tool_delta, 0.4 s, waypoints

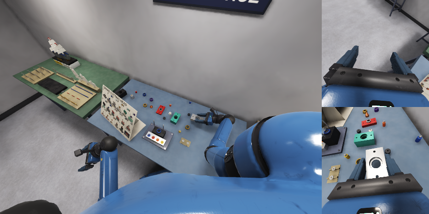R 309 777 461, -74 55 39, 47 0 88, 56. L -424 644 121, -80 57 -19, -24 0 97, 94. Base. Camera 1646, 0 80 60, 100 0 0

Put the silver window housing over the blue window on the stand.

R639427512500501500490 L500500500 B500500500
